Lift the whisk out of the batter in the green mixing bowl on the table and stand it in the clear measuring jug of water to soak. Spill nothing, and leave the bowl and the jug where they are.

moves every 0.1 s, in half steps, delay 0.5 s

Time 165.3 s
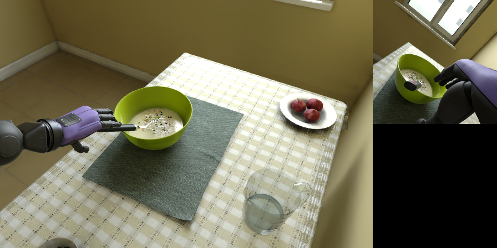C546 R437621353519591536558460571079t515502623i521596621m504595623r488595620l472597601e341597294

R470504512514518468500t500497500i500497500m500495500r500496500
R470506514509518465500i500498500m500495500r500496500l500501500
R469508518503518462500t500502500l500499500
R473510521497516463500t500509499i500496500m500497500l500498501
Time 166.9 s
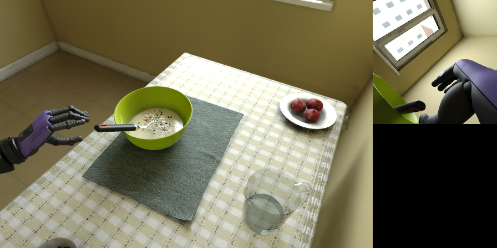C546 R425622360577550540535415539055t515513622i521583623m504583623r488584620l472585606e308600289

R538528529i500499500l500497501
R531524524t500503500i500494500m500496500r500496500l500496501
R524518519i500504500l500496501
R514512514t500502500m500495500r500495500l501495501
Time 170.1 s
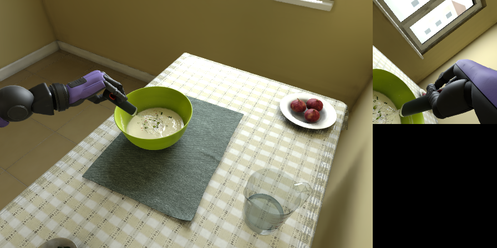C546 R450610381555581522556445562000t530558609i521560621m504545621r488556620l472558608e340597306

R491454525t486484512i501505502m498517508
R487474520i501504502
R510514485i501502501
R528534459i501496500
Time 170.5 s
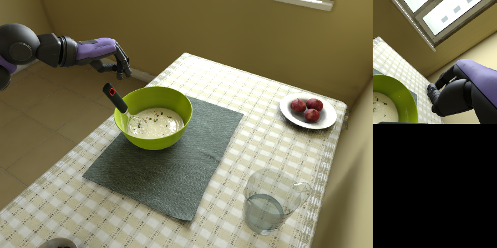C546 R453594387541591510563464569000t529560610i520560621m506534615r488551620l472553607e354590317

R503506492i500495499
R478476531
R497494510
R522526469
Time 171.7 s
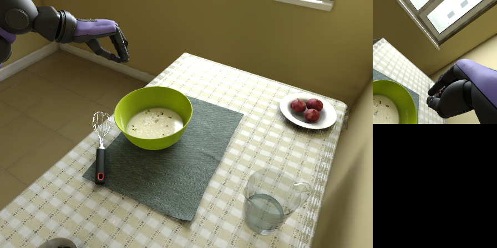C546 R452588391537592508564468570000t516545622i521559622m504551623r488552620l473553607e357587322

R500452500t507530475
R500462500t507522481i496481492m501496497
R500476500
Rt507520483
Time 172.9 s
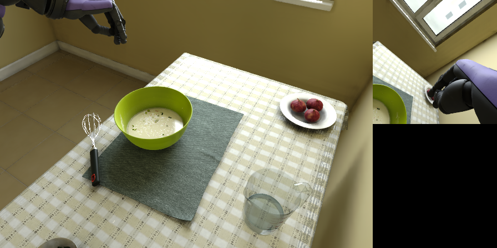C546 R453576388537593507564469570000t513563613i520557621m504544619r488552620l473553607e363583323

Rt500450503i500525496m502540501r501493474l505488468
Rt503478497i499511497m503516498r500499488l502496479
Rt504489497m503509497l501500491
Rt501494498i500503499m501505498r500501497l501501497
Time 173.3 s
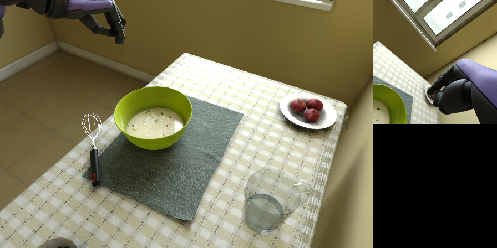C546 R453576388537593507564469570006t515546620i523575624m503560623r490538606l478544602e363583323

R489516492501504504500
R476538481503506508500t500502500i500499501m500499500
R460564470504508515500t500506501i500498501m500497501r500500499
R455578462506512517500t500502500i500499500m500499500
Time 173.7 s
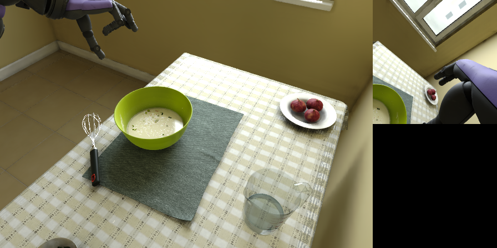C546 R453576388537593507564469570093t515494623i524603619m506602624r491531581l482532572e363583323

R449586459506514519500t500505500i500497501m500495500
R445588458505514521500t500505500i500494502m500495500
R447586457503514523500t500511500i500489503m500489500
R447588459503514523500t500506500i500489503m500489500
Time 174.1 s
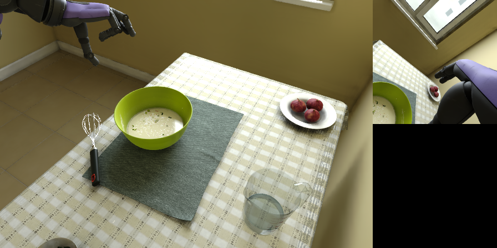C546 R449582385532594508568471567093t515493622i524603619m506603623r491532578l482532570e359587320

R448590463503514523500t500511500i500488502m500489500
R452594463503516525500t500504500i500498500m500499500
R458596466501516524500t501518499i500493501m500493500r500499496l501500498
R460598468499516526500t500499500i500497500m500495500r500500499l500500501
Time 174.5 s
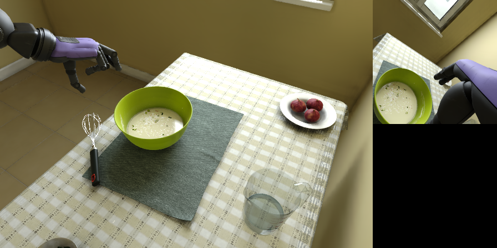C546 R438600376520598509578479559081t515500622i524596621m506597623r491532578l482532570e347594312

R465600473499518526500t500504500i500495500
R475604478498518528500t500497500i500500499m500496500r500500501
R485604488499518526500t500501500
R495602493499518526500t500501500i500498500
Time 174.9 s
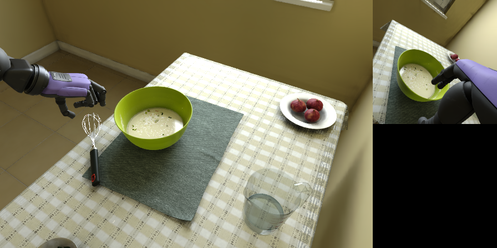C546 R427619369504599509586492550062t515511622i524587623m506588623r491531578l482532570e338598305

R502588500499516522500t500506499i500495500m500495499r500500499l501500500
R509568505500512516500t500500499i500497500m500499499
R509538505499508508500t500504499i500498500m500497499
R504516503499504504500t500499500i500501500m501502500
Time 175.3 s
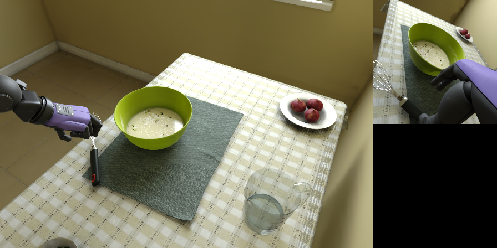C546 R421639364487599509592509539054t515513622i524583623m506581623r491532578l481532571e334598303

hold
hold
hold
R504516501i500499500
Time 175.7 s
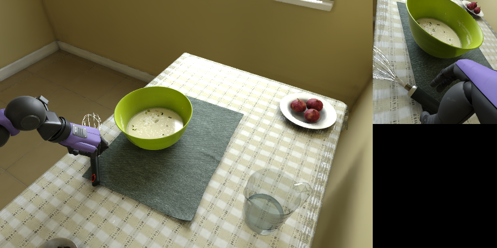C546 R422654365475596510593521530049t515516621i523580623m506579622r491532578l482532570e339597305

R508534501500502500500t500504500i500497500m500498500r500499499l501500500
R508540501t500502500m500497500r500499500l500501501
R504534501498502498500t500503500m500498500l500501500
R500528502t500508499i500495500m499496500r500499497l501500498
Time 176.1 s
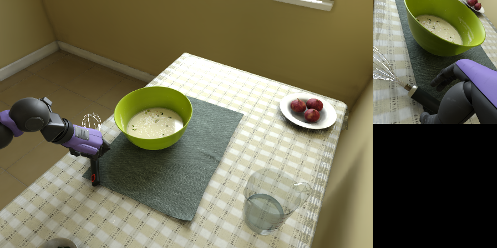C546 R422654365475596510593521530050t515515622i523580623m507580623r491532578l482532570e339597305

R498524502t500498500i500499500m499500500r500500499l501500500
R500514502498500500500t500504500i500496500m500496500r500500499l501500500
R500506500t500498501i500501500m500500501r500501501l500500502
hold
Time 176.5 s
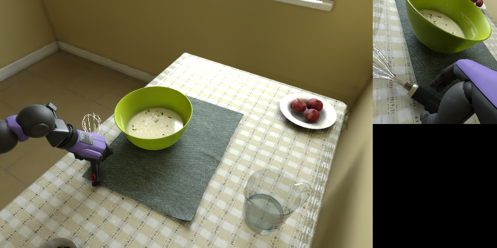C546 R423661365475596510593521529045t515518622i523578623m507578623r491531578l482532570e340597306

Rt500502500i500496500m500497500
Rt500505500m500495500
hold
Rt500505499i500499500m500497499l501501500
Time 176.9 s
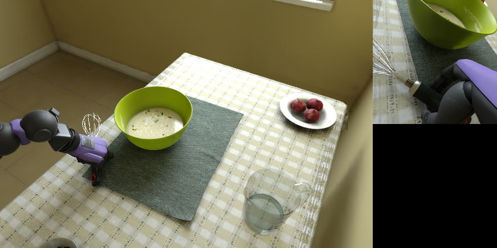C546 R423664365476597509594521528039t515521622i523574623m506575623r492531577l482532570e341597307

Rt500502500i500497500m500496500
Rt500504500i500496500m500495500
Ri500495500
Rt500504500i500495500m500495500
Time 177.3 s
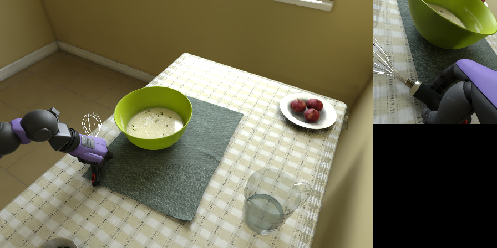C546 R423664365476597509594521528032t515524622i523571623m506571623r492532578l482532571e340597307

Rt499504500i500495500m500495500
Rt499504500i500495499m500495500
Rt500499500i500495499m500494500
Rt500503499i500499500m500498499
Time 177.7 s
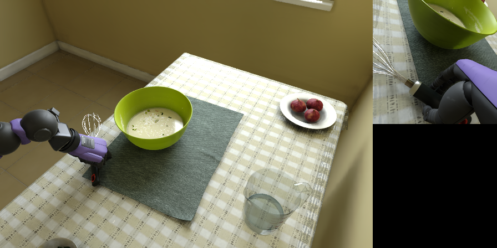C546 R423664365476597509594521528024t516528622i523567623m506566623r492532578l482532570e340597307

Rt501511497i500498500m500496498r500499497l500499498
Rt502519493i499495499m500494496r500499496l501499496
Rt502519493i499492498m500492496r500499496
Rt502518494i498491498m499490496r500499496l502500496
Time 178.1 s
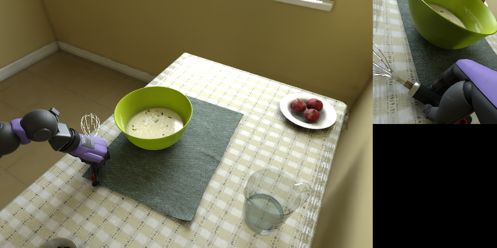C546 R423664365476597509594521528017t515529622i524562622m506562624r492532578l482532570e340597307

Rm499489496r500499496l502500496
Rr500499496
Rt502519493i499492498m500491496r500499496l501499496
Rm500492497r500499496l500499496
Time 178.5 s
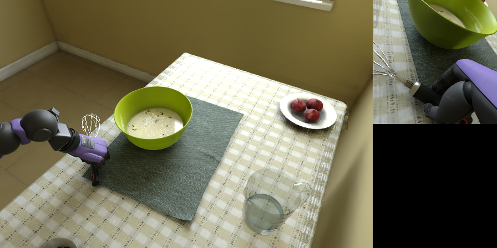C546 R423664365476597509594521528014t515532621i524562623m507562623r492531575l482531567e340597307

hold
Rr500499496l500500497
Rr500499496
R500494500
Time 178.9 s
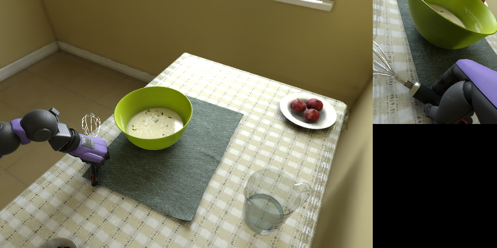C546 R423664365476597509594521528014t515531622i523560622m506560623r492530571l484531562e340597307

R500482500r500500497
R500468498
R503458494
R503450490
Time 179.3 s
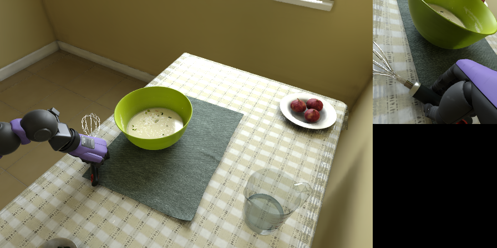C546 R423664365476597509594521528014t515531622i523560622m507560623r492528567l483531558e340597307

R506446485
R506448483
R507456481
R504470486
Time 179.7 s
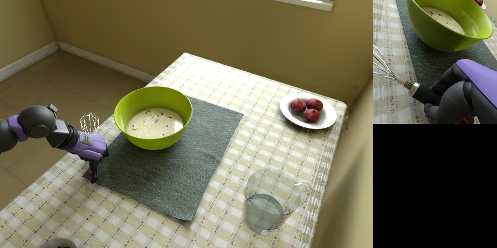C546 R423659364476597509594521528014t515531622i523560622m507560623r492528565l483531557e340597306

R501486494
hold
hold
hold
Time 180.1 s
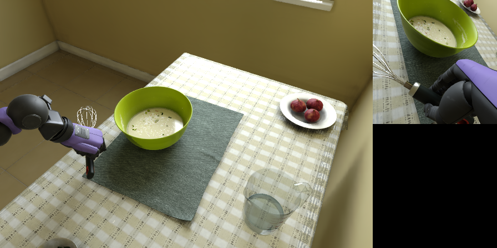C546 R424649361476597509594521528014t515531622i523560622m507560623r492528565l483531557e340597305

hold
R504486501501498496500
R510472499501494492500
R514460500502492486500
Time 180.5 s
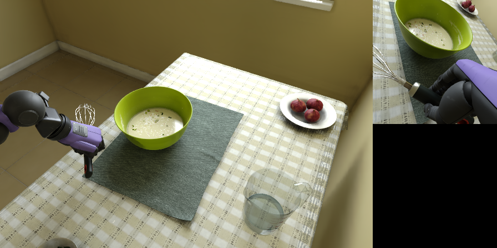C546 R424647361476597509594521528014t515531622i523560622m507560623r492528565l483531557e340597304

R516452498502490482500
R518440500501488478500
R526428499501488476500
R538420499500488472500
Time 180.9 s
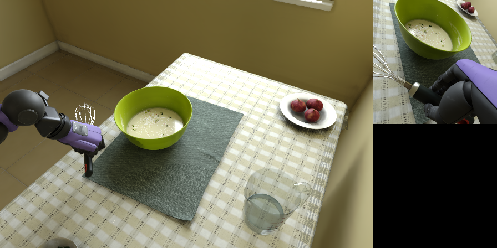C546 R425644361478597508594519530014t515531622i523560622m507560623r492528565l483531557e340597304

R551420495498488471500
R563428496496490473500
R575436498493492475500
R583446501491494479500
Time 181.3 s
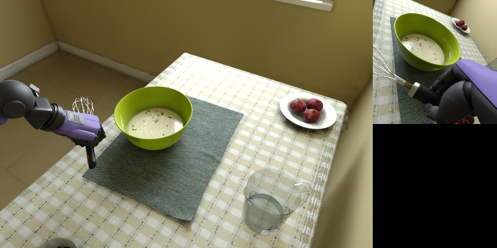C546 R430633360491599508593505537014t515531622i523560622m507560623r492528565l483531557e339598304

R589456502487492480500t503520492i500494498r500501498l501500500
R594462507484492484500
R594466509480492485500
R595466515478492487500
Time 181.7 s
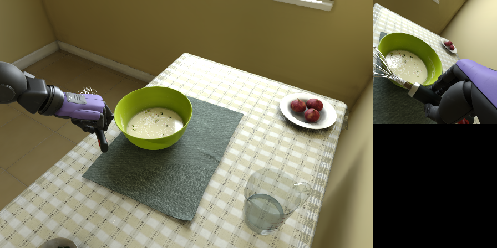C546 R442618360510599506589489544014t515531622i523560622m507560623r492528565l483531557e344596306

R593466516475490489500
R594466521473490492500
R592466524471492494500
R589464528469496494500
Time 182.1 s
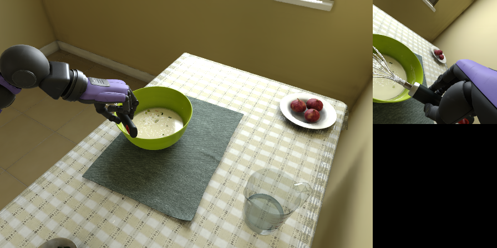C546 R461610360522598496585484550014t515531622i524560622m507560623r493529564l483531557e357590313

R579464529467498492500
R561466526469500488500
R541470524476500485500
R526476518482502483500
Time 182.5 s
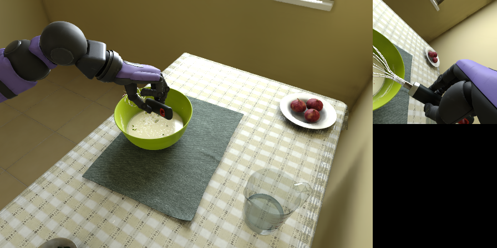C546 R481604363528594479581489558014t515531622i524561622m507560623r493529564l483531556e373577323

R516480514486502484500
R511486512488500486500
R507490509491500491500
R503494504495500493500
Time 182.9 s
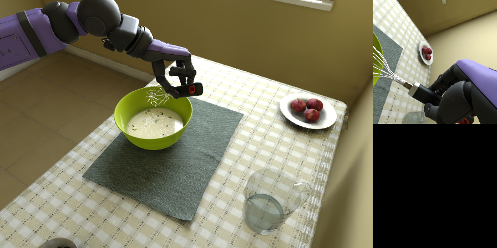C546 R494596368535585461580495560014t515532622i524561623m507560623r493529564l483531556e384559335

hold
hold
hold
hold
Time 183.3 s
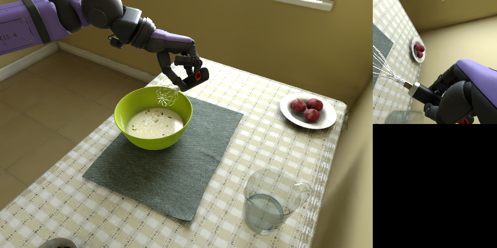C546 R497593370542578454580493560014t515532622i524561623m507560623r493529564l483531556e384555339

hold
hold
Rt504519493m499491496r499500498
hold
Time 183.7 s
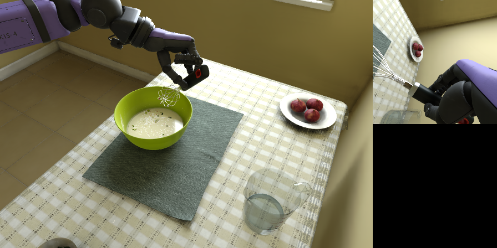C546 R497593370543577453579492560014t515532622i524561623m507560623r493529564l483531556e384555340

R500500498 B501500500
R499500496 B502500500
R497500494 B504500500
R495500493 B505500500
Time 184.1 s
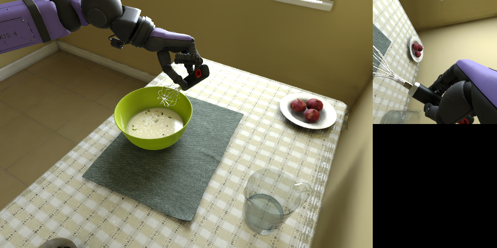C546 R497593370543577453579492560014t516531622i524561623m507560623r492529564l483531556e384555340

R495500491 B506500500
R493500489 B506500500
R492500487 B507500500
R492500485 B508500500
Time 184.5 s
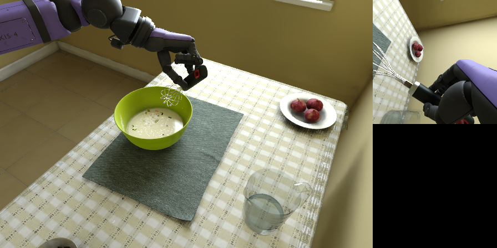C546 R497593370543577453579492560014t517531622i524561623m507560623r492529564l483531556e384556340

R490500485t502520492l500500501 B510500500
R490498483 B511500500
R488498482 B511500500
R489500478 B512500500
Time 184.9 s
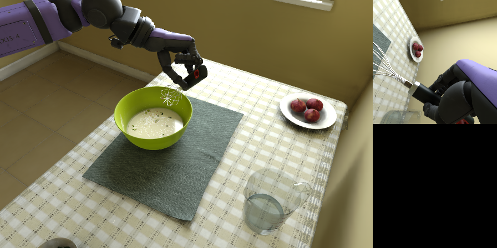C546 R497593370543577453579492560014t517531622i524561623m507560623r492529564l483531556e384559341

R487500478 B513499500
R487500478 B514499500
R487500476 B514500500
R483502476 B515501500
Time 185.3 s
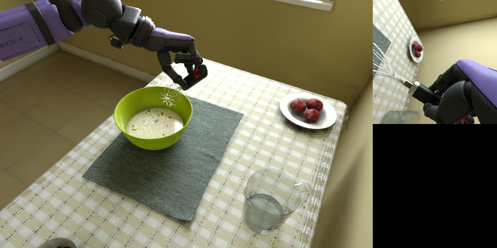C546 R497593370543577453579492560014t516531622i524561623m507560623r492529564l483531556e384563342

R483500474 B516500500
R483500474 B517499500
R486500472 B517499500
R484500472t501519492 B517500500
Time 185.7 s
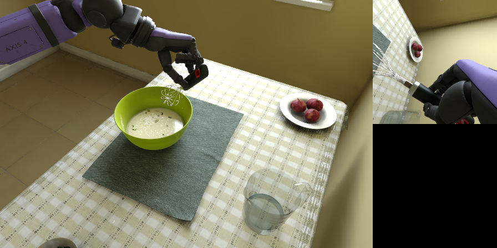C546 R497593370543577453579492560014t516531622i524561623m507560623r492529564l483531556e384568344

R482500469 B517500500
R482500469 B518500500
R482500469 B518500500
R482500471 B519500500
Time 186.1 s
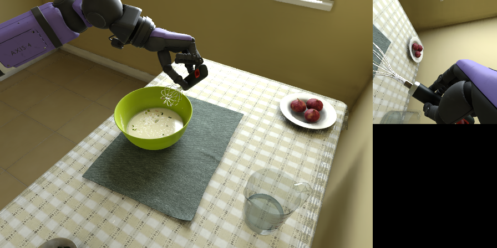C546 R497593370543577453579492560014t516531622i524561623m507560623r492529564l483531556e385572346

R482500469 B519500499
R482500469 B519500499
R482498469 B518500500
R480500467 B518499500
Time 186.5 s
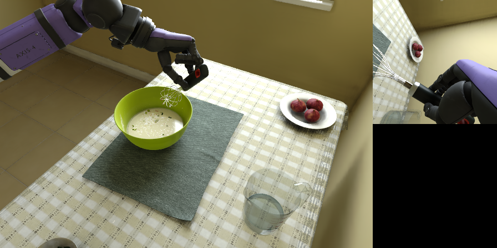C546 R497593370543577453579492560014t516531622i524561623m507560623r492529564l483531556e386576349

R482500469 B518499500
R482500469 B518500500
R482500471 B518501500
R482502471 B518500500
